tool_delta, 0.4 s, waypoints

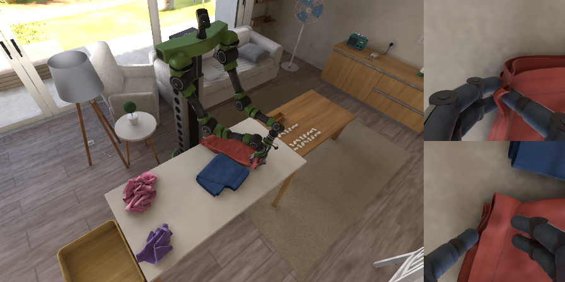R 391 1318 970, -9 99 4, -95 -10 30, 35, tips 0 -26 145, 12 26 146, -12 26 146. L 471 1319 1078, 0 100 0, -76 0 -65, 0, tips 0 16 143, 12 -2 146, -12 0 146. Base. Camera 2140, 4 75 66, 100 -5 0

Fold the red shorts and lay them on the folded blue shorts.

R499496524496501499505t500497501i500503501m500502501 L500500500t500471484i500523486m500524485
